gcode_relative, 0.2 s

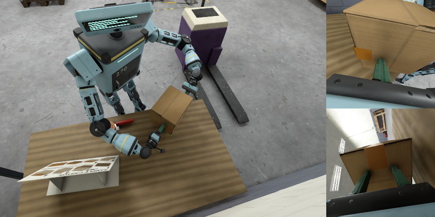R 517 -111 151, -10 99 0, -6 -1 -100, 59. L 489 161 153, 8 -85 -53, -100 -9 0, 0. Base. Camera 761 -508 1115, -30 45 -84, 78 62 5

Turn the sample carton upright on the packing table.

T1 G91 G1 X0.0 Y0.4 Z-3.4 A-0.8 B7.7 C-0.7 S58.8
T2 G91 G1 X0.2 Y0.0 Z-3.5
